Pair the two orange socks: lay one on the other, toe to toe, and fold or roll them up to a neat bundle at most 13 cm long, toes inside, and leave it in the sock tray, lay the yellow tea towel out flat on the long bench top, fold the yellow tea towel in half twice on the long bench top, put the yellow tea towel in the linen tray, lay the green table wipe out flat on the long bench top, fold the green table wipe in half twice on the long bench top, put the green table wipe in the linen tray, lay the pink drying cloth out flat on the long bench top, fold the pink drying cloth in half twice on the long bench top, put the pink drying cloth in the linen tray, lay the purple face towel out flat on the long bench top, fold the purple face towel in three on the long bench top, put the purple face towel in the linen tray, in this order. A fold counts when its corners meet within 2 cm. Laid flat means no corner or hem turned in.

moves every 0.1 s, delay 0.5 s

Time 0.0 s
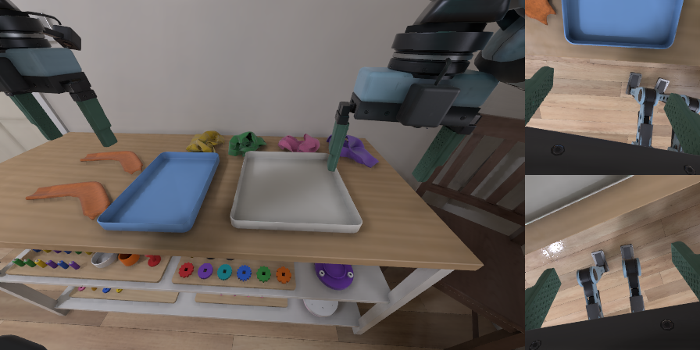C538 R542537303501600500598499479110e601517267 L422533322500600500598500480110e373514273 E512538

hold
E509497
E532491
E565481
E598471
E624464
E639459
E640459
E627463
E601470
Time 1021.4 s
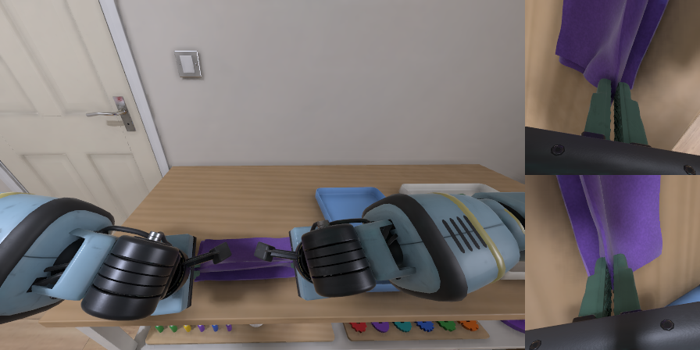C533 R521596310493585552491448585005e600539287 L464596306496586552509552415006e391527279 E500532

hold
hold
hold
R500500499500501500500 L499501500
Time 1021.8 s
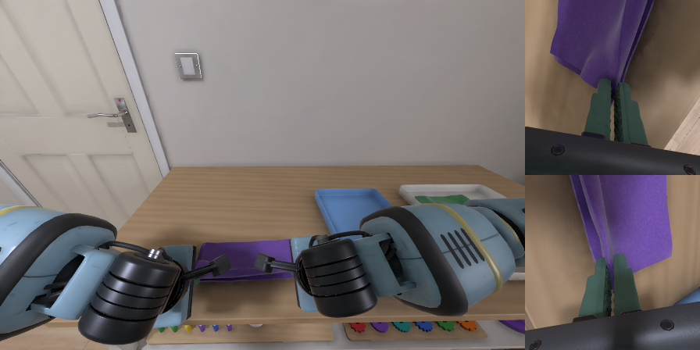C533 R521599309493585553492447584005e600540287 L464600305497585553509553416006e392529280 E500532

R500501497 L498502500500501500500
R500503496499501500500 L497503499499502500500
R500504496498502500500 L496504498498502500500
R500504497 L495504498
R500504497499501499500 L495505499499501501500
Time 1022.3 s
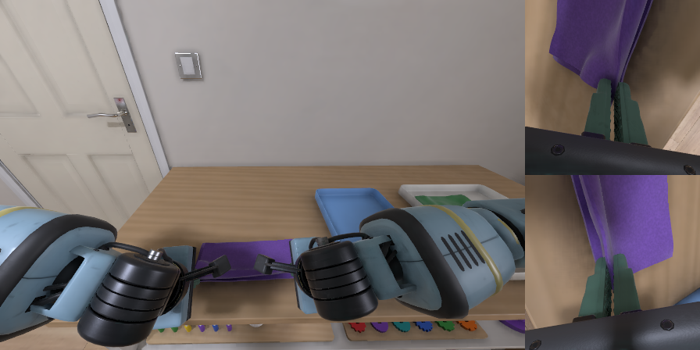C533 R521600308493585553493447584005e599541287 L463600304497585553509553416006e391529280 E500532

R501503498499501499500 L497504499499501501500
R501502499 L498503500
hold
hold
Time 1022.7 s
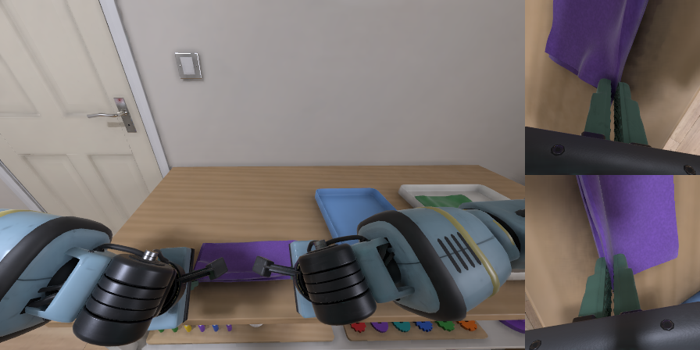C533 R520601307494586551494449586005e598542288 L462601304499586551507551414006e389530278 E500532

R502501500
hold
R502501500499500500514 L498500500499499501508
R502500499498500500509 L498500499498499500500
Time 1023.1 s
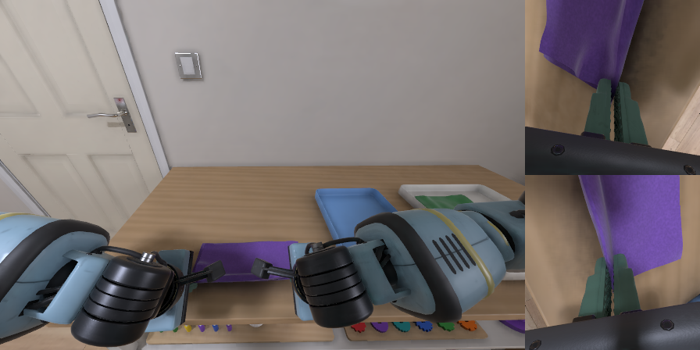C533 R520602306495586551495449586005e598542288 L462602304499586551506551414006e389531278 E500532

R501499498496501500521 L499499499496500500526
R500497496494500499500 L499497498494500500500
R502496493493500499500 L498495497493500500500
R508496494493500500500 L492495497493500500500
R515496497493500500500 L486496497494500500500
R519494499493500500500 L481495498493500499500
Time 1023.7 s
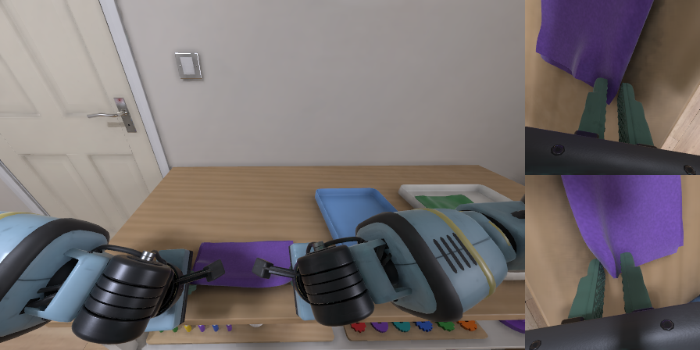C533 R521602306495588548495452588019e598542288 L461602303499588548506548412028e388531277 E500532

R520492501493500499509 L479492501493500499508
R518489505493501499500 L483489505492501500500
R514486510492502500518 L490488509491502500527e496491493
R509486516489503500500 L495488515489503500500
